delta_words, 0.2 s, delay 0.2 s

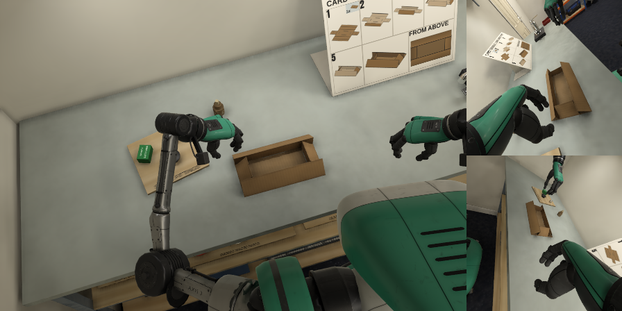R 357 947 513, 0 100 -1, -92 0 38, 34, tips 15 23 124, 23 71 126, 6 72 126, -9 40 66, -21 39 59. L -111 948 551, 0 100 0, -87 0 -50, 35, tips 15 -22 124, 23 -72 125, 6 -72 125, -10 -40 66, -21 -39 60. Base. Camera 1082, -8 87 49, 100 10 0

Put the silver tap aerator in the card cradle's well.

R left 1 tipaway 0 close 1t500500500i500500500m500500500r500500500l500500500 L left 1 down 1 tipaway 0 close 1t500500500i500500500m500500500r500500500l500500500 B500500490
